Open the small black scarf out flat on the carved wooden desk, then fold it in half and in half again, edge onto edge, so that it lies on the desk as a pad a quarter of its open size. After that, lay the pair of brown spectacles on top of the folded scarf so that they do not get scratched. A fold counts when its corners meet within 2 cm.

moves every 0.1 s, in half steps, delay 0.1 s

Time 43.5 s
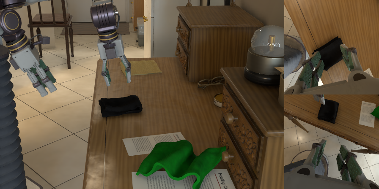C524 R426616541542589517518510402044e335562455 L483626579518598508598482495061e453555672

L599492543514534497504
L599494543514534497500
L599494543514534497503
L601492543514534497500
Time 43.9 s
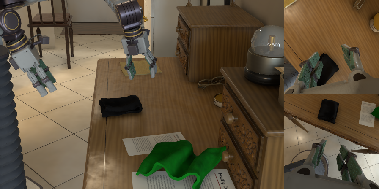C524 R426616541542589517518510402044e335562455 L505625588522597513593483468068e453555673

L601494543514534497503
L598496541512534498500e512492479
L598496541512536498500e512486477
L600494541513536495500
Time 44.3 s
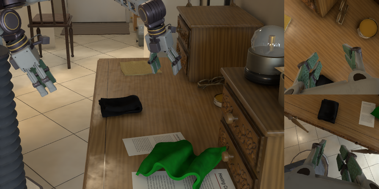C524 R426616541542589517518510402044e335562455 L527624598525595516582487444075e454555670

L598496541513534495500
L598498541514534497500
L598498541512534498500
L592500538511532496500
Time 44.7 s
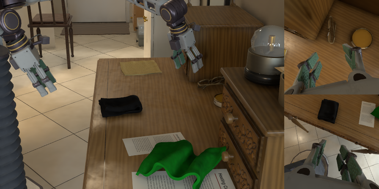C524 R426616541542589517518510402044e335562455 L549624607531594518564493424075e458553664

L580500533509528496500
L560502524507522496500e516498458
L542502516505516497500
L522498508
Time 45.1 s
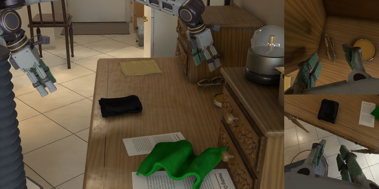C524 R426616541542589517518510402044e335562455 L567626615535592518547499412075e461553656

L504498501502504498500
hold
hold
hold
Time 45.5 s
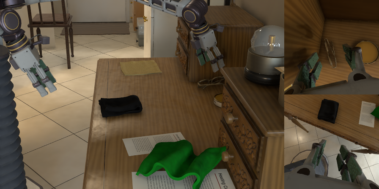C524 R426616541542589517518510402044e335562455 L570626616536592517543500410075e462553654

hold
L499522504500498500495
L500548508500498500492
L504564511
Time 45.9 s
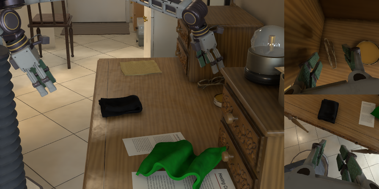C524 R426616541542589517518510402044e335562455 L570630616536592518544500410067e462554654

L509564513500498498500
L510556510
L510540508
L503516505
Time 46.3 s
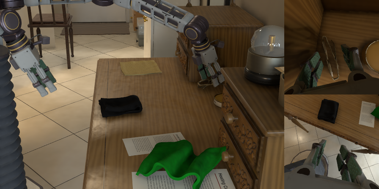C524 R426616541542589517518510402044e335562455 L573643619536591518545500411067e464559649

L498500500
hold
L496496501500500500488
L496496501
